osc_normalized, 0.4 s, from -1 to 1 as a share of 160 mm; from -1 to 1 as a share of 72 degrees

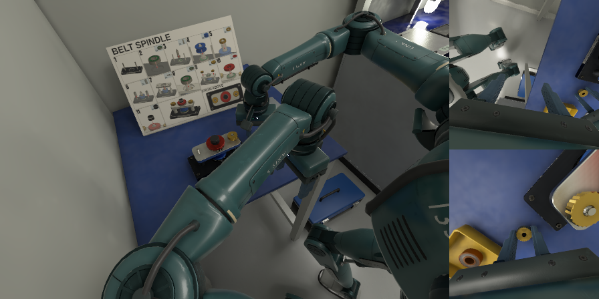R 465 -181 23, 0 1 -100, 93 38 1, 29. L 305 -26 118, 0 0 -100, 84 -55 0, 74. Base. Camera 259 245 545, 40 -50 -77, -85 -51 -11

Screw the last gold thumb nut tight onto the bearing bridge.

[0.062, 0.096, 0.420, -0.004, -0.004, 0.301, 0.98, 0.000, 0.000, 0.000, 0.000, 0.000, 0.000, -0.34, 0.000, 0.000, 0.000]
